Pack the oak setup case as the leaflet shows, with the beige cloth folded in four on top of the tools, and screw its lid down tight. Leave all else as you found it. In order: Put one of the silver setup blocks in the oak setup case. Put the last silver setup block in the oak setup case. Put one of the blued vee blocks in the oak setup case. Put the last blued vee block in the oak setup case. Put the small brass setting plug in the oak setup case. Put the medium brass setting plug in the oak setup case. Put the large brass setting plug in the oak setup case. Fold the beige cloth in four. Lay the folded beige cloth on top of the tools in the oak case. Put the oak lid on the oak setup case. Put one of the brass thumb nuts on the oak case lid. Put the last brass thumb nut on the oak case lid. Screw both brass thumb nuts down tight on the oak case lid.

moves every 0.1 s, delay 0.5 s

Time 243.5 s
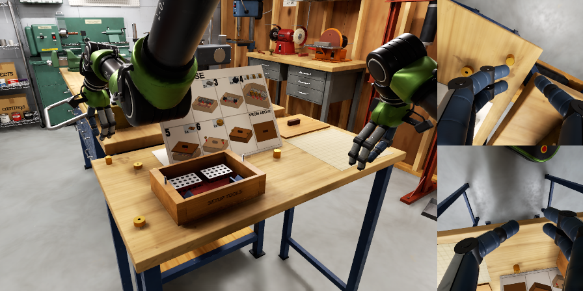C525 R598574395489599503414492449031t500503639i512551647m488551647e620553312 L415580446503600498423504563033t500541645i512491646m488491646e475528364

R511500499500500498500
R504500499
hold
hold
hold
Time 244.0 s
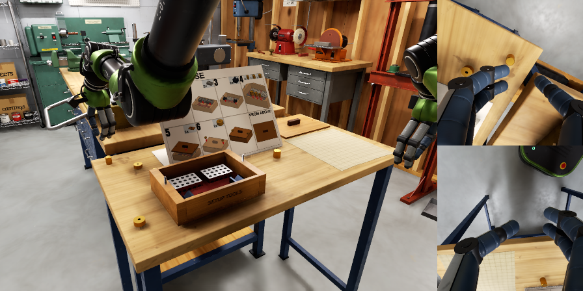C525 R618572395499600500414499449031t500503639i512551647m488551647e621553309 L415580446503600498423504563033t500541645i512491646m488491646e475528364

hold
R501501499
hold
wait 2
Lt500490500i500490500m500490500
Lt500482501i500490501m500490501
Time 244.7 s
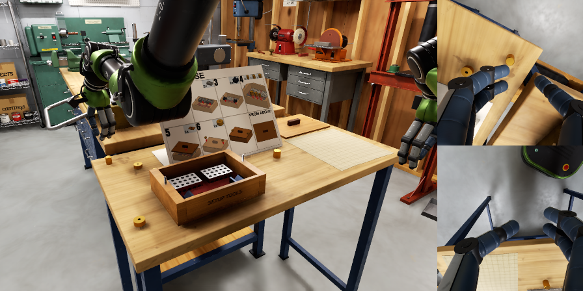C525 R620572395500600500414500449031t500503639i512551647m488551647e621553309 L415580446503600498423504563033t500541645i512491646m488491646e475528364

Lt500483501
Lt500486500
Li500498500m500498500
hold
hold
hold
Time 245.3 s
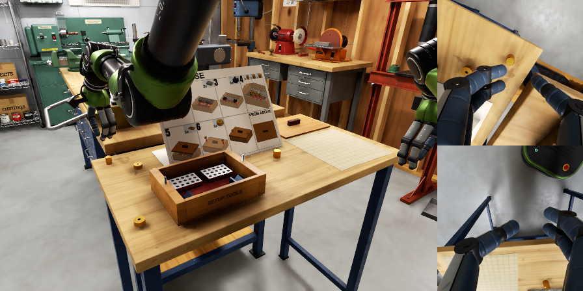C525 R620573395500600500414500449031t500503639i512551647m488551647e621553309 L415580446503600498423504563031t500533646i512485646m488485646e475528364

hold
L501506500
L501515501
L501525502499500500500
L501530502
L500531501
L500529499
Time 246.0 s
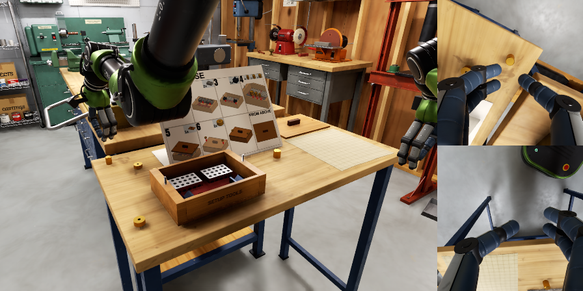C525 R620573395500600500414500449031t500503639i512551647m488551647e621553309 L415580446503600498423504563022t500519646i512480647m488480647e475528364

L500524498
R501500499 L501519498
L501511498
hold
L501500499
